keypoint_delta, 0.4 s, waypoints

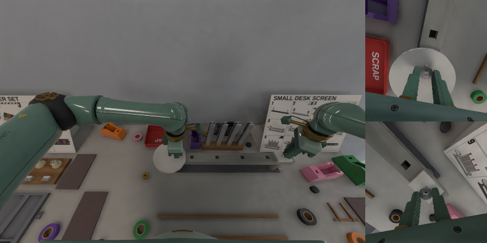R 431 450 245, -1 100 0, 51 1 86, 22. L -24 451 248, 0 100 0, 0 0 -100, 22. Base. Head 0 47. Camera 595, 0 73 68, 100 0 0

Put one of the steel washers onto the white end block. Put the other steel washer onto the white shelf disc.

R500502500503500504498500496 L501503499500499505500499496
